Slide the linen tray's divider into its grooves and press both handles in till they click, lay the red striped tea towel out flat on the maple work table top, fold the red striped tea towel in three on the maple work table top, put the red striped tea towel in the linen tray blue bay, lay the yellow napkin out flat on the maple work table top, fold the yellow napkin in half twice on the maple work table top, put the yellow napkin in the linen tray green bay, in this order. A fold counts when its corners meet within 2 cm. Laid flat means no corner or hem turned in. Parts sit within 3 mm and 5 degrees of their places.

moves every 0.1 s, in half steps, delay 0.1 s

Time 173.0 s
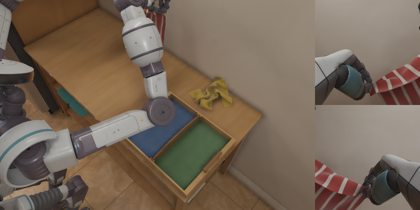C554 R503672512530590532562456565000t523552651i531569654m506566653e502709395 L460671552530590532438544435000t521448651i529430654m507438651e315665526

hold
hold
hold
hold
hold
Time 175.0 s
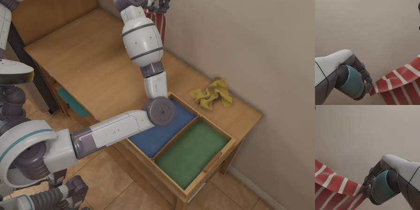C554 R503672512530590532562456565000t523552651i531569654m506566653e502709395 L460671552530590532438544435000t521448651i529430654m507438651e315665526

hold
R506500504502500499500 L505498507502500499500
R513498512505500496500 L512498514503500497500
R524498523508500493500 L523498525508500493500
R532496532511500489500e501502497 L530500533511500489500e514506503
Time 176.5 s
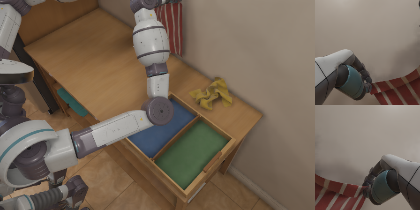C554 R521669531545575548552434554000t523552651i531569654m506566653e500713397 L479670571546575548448566446000t521448651i529430654m507438651e326671528

R499502496 L497500499
R499506496e505498491 L497504499
R493514494 L494514496
R489524489498500501500 L493526492498500501500e490504502
R485534484 L486534486
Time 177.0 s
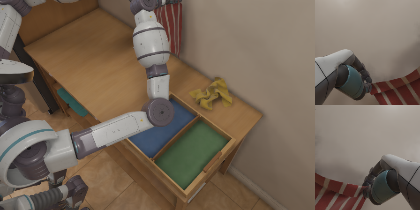C554 R521670530546574549551433554000t523552651i531569654m506566653e501713396 L479670571546574548448567446000t521448651i529430654m507438651e326672528

R484538481497500503500 L481538480499500503500
R482542477 L478540478497500503500
R480540478497500503500 L480540478497500503500
R478542478497500503500 L478542477497500503500e477510503
R476542477495500504500 L476546473495500504500
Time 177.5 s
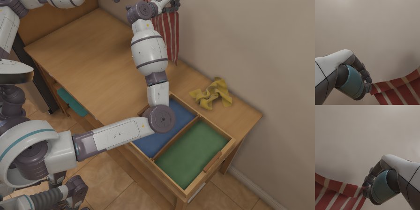C554 R516681525545576547553435555000t523552651i531569654m506566653e502722391 L473681566545576547447565445000t521448651i529430654m507438651e320676530

R471546471493500505500 L471546471493500505500
R467546466494500507500e507520475 L468548470494500507500
R467548466494500507500 L468546468494500507500
R469548465492500507500 L469546465494500507500e472506500
R470550467491500506500 L469548465492500507500
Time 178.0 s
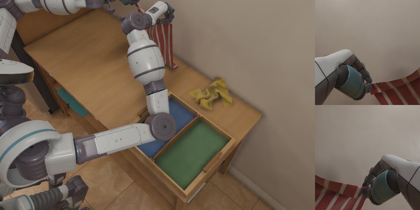C554 R509691518542579544555439557000t523552651i531569654m506566653e504727386 L467692559542579544445561443000t521448651i529430654m507438651e314679530

R470548467492500507500 L468548463492500507500
R468552468492500507500 L465546467492500507500
R470544469494500507500 L468542470494500507500
R478530478 L479526480
Le493496499
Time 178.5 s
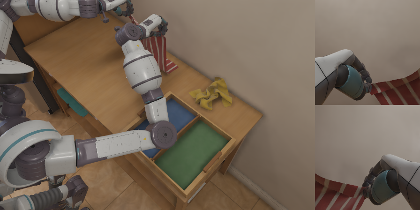C554 R501704509537584540558445560000t523552651i531569654m506566653e504734381 L458703551538584540442555440000t521448651i529430654m507438651e308683530

Re503492501 L501500497498500501500
R501500502498500501500
R500498500498500501500 L500500500
hold
hold
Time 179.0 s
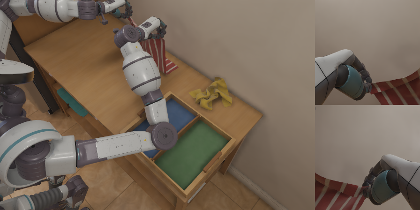C554 R500705508537584539558447561000t523552651i531569654m506566653e504734380 L457705549537584539442554439000t521448651i529430654m507438651e307682530

hold
R488518487497500503500 L488518487497500503500
R476538473495500504500 L476538473495500504500
R466550464493500505500 L467550466494500507500
R466548464493500505500 L467548466494500507500
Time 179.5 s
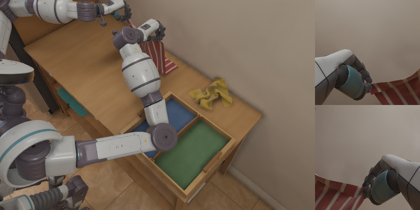C554 R498709506535586538559449562000t523552651i531569654m506566653e504736379 L455708547536586538441552438000t521448651i529430654m507438651e305683530

R467548466494500507500 L470546467494500507500e476508499
R470548467494502507500e499520481 L471550464493500505500
R470548469492500507500 L471550466494500507500
R468542470491500506500 L471546466494500507500
R468550468491500506500 L469550465492500507500
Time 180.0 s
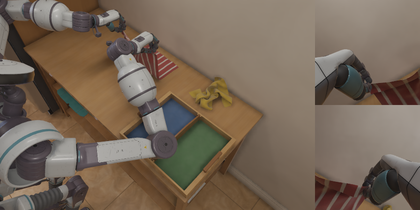C554 R489722496530589533562455565000t523552651i531569654m506566653e504743372 L446722537531589533438546436000t521448651i529430654m507438651e299687530

R468546468492500507500 L470546467492500507500
R472544468492500507500 L468542470492500507500
R472540468492500507500e498514484 L470542469492500507500
R472540468492500507500 L468544468490500508500
R472542468490500508500 L468544470490500508500
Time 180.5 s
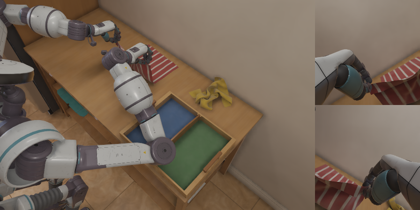C554 R481733488526593528564462567000t523552651i531569654m506566653e503749368 L438733529526593527436538433000t521448651i529430654m507438651e295690530

R473546470490500508500 L470542469492500507500
R510498503502500499500 L512494502502500499500
hold
hold
hold
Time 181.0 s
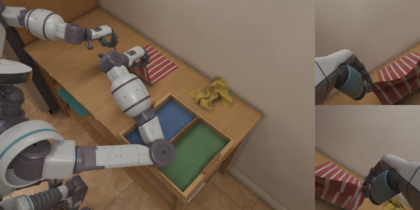C554 R479734486525593527564463567000t523552651i531569654m506566653e503749367 L436735527525593526436536432000t521448651i529430654m507438651e294692530

hold
R502500499
hold
hold
hold
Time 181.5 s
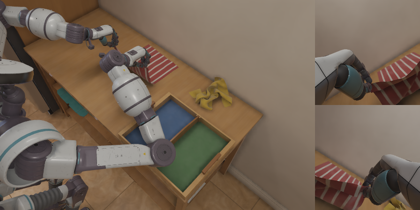C554 R479734486525593527564463567000t523552651i531569654m506566653e503749368 L436736527525593526436536432000t521448651i529430654m507438651e294692530

hold
hold
hold
hold
hold
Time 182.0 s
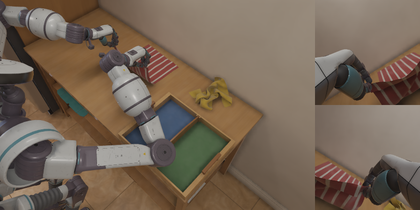C554 R479734486525593527564463567000t523552651i531569654m506566653e503749368 L436736527525593526436536432000t521448651i529430654m507438651e294692530

hold
hold
hold
hold
hold
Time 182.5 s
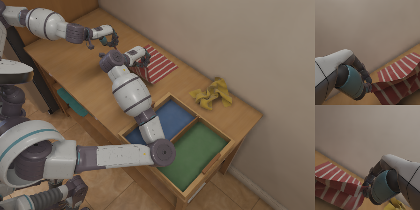C554 R479734486525593527564463567000t523552651i531569654m506566653e503749368 L436736527525593526436536432000t521448651i529430654m507438651e294692530

hold
hold
hold
hold
hold
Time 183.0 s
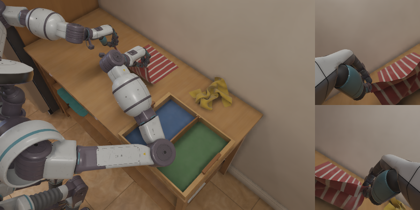C554 R479734486525593527564463567000t523552651i531569654m506566653e503749368 L436736527525593526436536432000t521448651i529430654m507438651e294692530

hold
hold
hold
hold
hold
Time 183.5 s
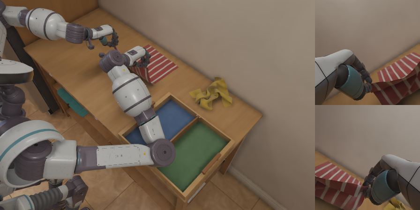C554 R479734486525593527564463567000t523552651i531569654m506566653e503749368 L436736527525593526436536432000t521448651i529430654m507438651e294692530

hold
hold
hold
hold
Re503494497
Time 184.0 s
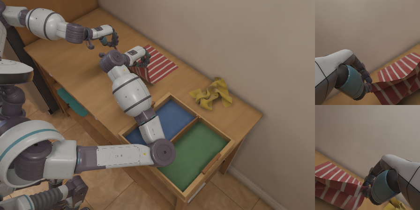C554 R479734486525593527564463567000t523552651i531569654m506566653e503749368 L436736527525593526436536432000t521448651i529430654m507438651e294692530

Re514470488
Re525446481
Re530434477
Re526432479
Re524432480
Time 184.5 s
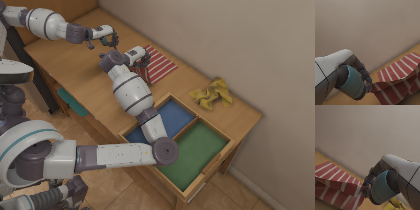C554 R479734486525593527564463567000t523552651i531569654m506566653e508737364 L436736527525593526436536432000t521448651i529430654m507438651e294692530

Re520432481
Re519434482
Re517432483
Re514432486
Re512432487
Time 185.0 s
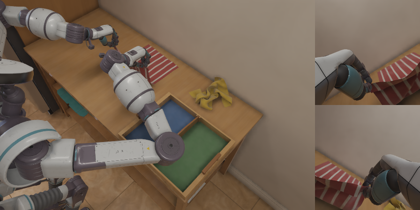C554 R479734486525593527564463567000t523552651i531569654m506566653e512723361 L436736527525593526436536432000t521448651i529430654m507438651e294692530

Re510432487
Re506446489
hold
hold
hold
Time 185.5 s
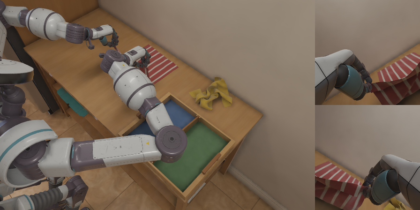C554 R479734486525593527564463567000t523552651i531569654m506566653e514709358 L436735527525593526436536432000t521448651i529430654m507438651e294692530

hold
hold
hold
hold
hold
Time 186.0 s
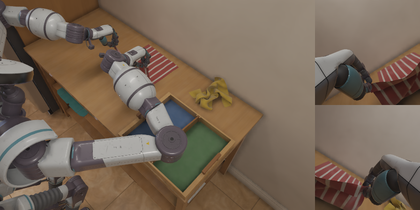C554 R479734486525593527564463567000t523552651i531569654m506566653e514710358 L436736527525593526436536432000t521448651i529430654m507438651e294692530

R500502500 L500502500
hold
R500502500e499492496 L500502500e500494500
R500502500
Re498482494 L500500500e501482497
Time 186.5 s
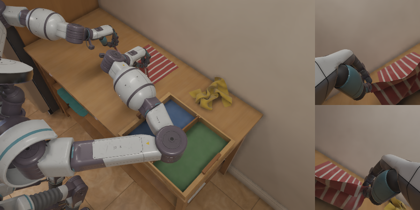C554 R479734486525593527564463567000t523552651i531569654m506566653e513709358 L436736527525593526436536432000t521448651i529430654m507438651e294692530

Re495484493 Le501482497
Re494476491 Le501474497
Re494478491 Le501476497
Re495478493 Le501476497
Re495480493 Le501478497
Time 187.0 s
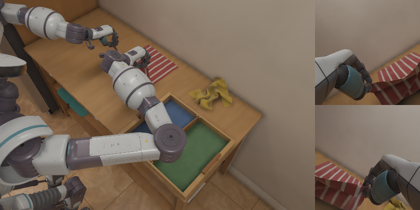C554 R479734486525593527564463567000t523552651i531569654m506566653e512704356 L436736527525593526436536432000t521448651i529430654m507438651e295686529

Re495480493 L500502500e501476497
Re493480494 Le503476497
Re493476494 Le503474497
Re493474494 Le503472497
Re493472494 Le503470497
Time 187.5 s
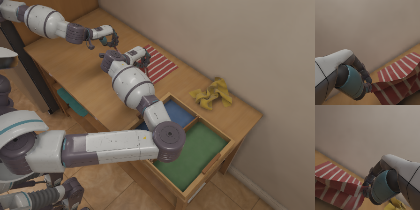C554 R479734486525593527564464567000t523552651i531569654m506566653e511697355 L436736527525593526436536432000t521448651i529430654m507438651e295679528

R500500500e493474494 L500500500e503474497
hold
Re497484497 L500498500e502484499
R499502498
R500492500502500499500e499486498 Le502484499
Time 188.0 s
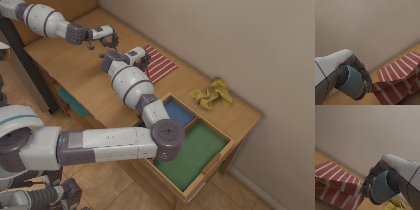C554 R479735486525593527564464567000t523552651i531569654m506566653e510694354 L436736527525593526436536432000t521448651i529430654m507438651e296675528

hold
hold
hold
hold
hold
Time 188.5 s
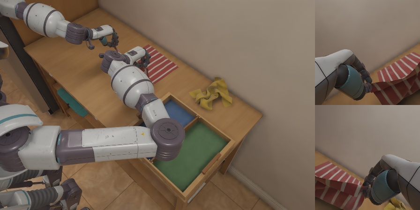C554 R479734486525593527564463567000t523552651i531569654m506566653e510692354 L436736527525593526436536432000t521448651i529430654m507438651e296673528

hold
R500500500 L499500498
R497504497498500501500 L496504495498500501500
R492512490 L492512490
R484522483497500503500 L483520485497500503500
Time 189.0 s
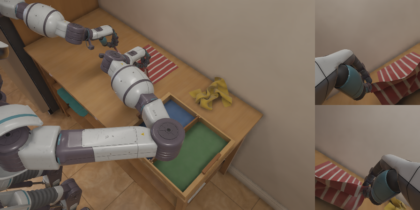C554 R479735485525593527564464567000t523552651i531569654m506566653e509693354 L436737526524594525435535432000t521448651i529430654m507438651e295673528

R478532478495500504500 L478530477496500506500
R475536476493500505500 L474534474494500507500
R474540474493500505500e498514494 L474536472494500507500
R474542472494500507500t502523490 L474536472493500505500
R472542473492500507500 L473536470493500505500
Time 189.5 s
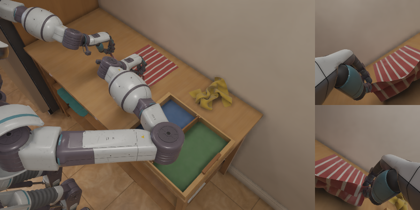C554 R473743479521595523565469569000t523552651i531569654m506566653e509696352 L430744520520596522434529431000t521448651i529430654m507438651e294676527

R472542473492500507500 L473540470494500507500e493510499
R472540473493500505500 L474540472494500507500
R474538472493502505500 L474540472494500507500
R474542474491500506500e497514497 L473540470494500507500
R476536477492500507500 L476532473494500507500
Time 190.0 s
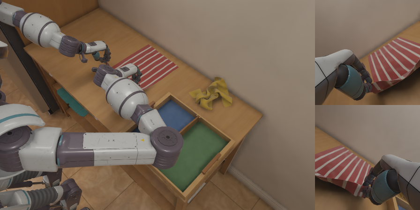C554 R466754472516597517567476570000t523552651i531569654m506566653e508701351 L423754513515597517433523430000t521448651i529430654m507438651e291679527

R478532477494500507500 L478528478493500505500
R478530478494500507500 L480528482494500507500
R482526481491500506500 L483526483494500507500
R483524485491500506500e499504503 L484524483492500507500e501500502
R485526484492500507500 L485524484491500506500
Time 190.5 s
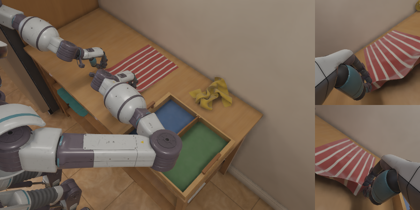C554 R460762467511599511568484571000t523552651i531569654m506566653e507704350 L417761507510599512432516429000t521448651i529430654m507438651e290682526

R485526484494500507500 L485522484494500507500
R485524484494500507500 L485522484494500507500
R485522484494500507500 L487522484494500507500
R486520486494500507500 L486522486493500505500
R489516489495500504500 L489516489495500504500
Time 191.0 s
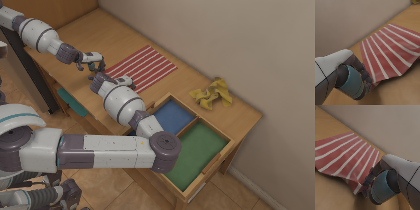C554 R456768462505600506569492572000t523552651i531569654m506566653e507707349 L413767503505600506431508428000t521447651i529431654m507438651e290683526

R493510492497500503500 L493510494497500503500
L499504496
R499502498498500501500
Re502494506 L500500500
Le501492502
